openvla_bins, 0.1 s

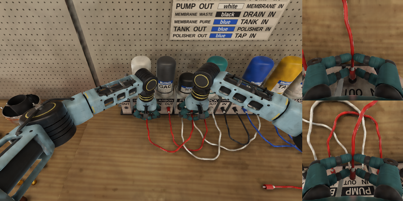R 172 73 604, 0 68 73, -100 -4 4, 2, tips 19 -8 109, 19 9 109, -19 13 108, -19 -13 108. L -19 79 660, 0 69 73, -100 -2 2, 2, tips 19 8 109, 19 -9 109, -19 -13 108, -19 13 108. Base. Head 0 45. Camera 568, 0 -71 -71

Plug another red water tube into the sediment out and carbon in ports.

128 128 128 128 128 128 0 128 128 128 128 128 128 128 128 128 128 128 128 128 127 129 128 128 128 0 128 128 128 128 128 128 128 128 128 128 128 128 128 128 128 128 128
